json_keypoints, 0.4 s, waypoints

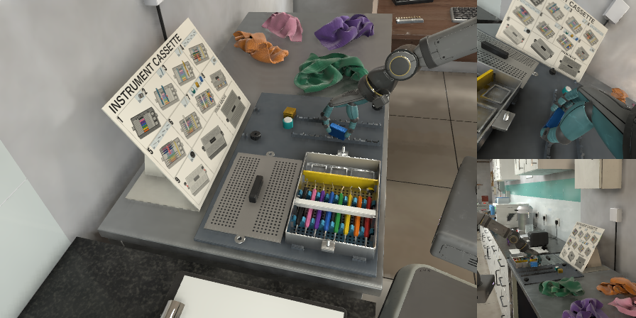R 449 76 55, 2 22 -97, 100 -2 2, 36, tips 13 15 104, 18 60 105, 3 66 106. Base. Camera 189 779 642, 48 -57 -67, -82 -56 -11
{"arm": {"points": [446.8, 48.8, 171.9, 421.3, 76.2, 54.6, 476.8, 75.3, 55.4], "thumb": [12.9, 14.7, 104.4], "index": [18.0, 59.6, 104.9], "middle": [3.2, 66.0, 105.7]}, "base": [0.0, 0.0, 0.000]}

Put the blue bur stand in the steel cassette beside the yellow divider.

{"arm": {"points": [459.9, 65.3, 175.1, 440.8, 59.4, 55.1, 480.7, 63.6, 55.2], "thumb": [12.8, 25.2, 103.3], "index": [17.9, 57.5, 104.8], "middle": [3.2, 56.7, 103.5]}, "base": [0.1, 0.0, 0.000]}
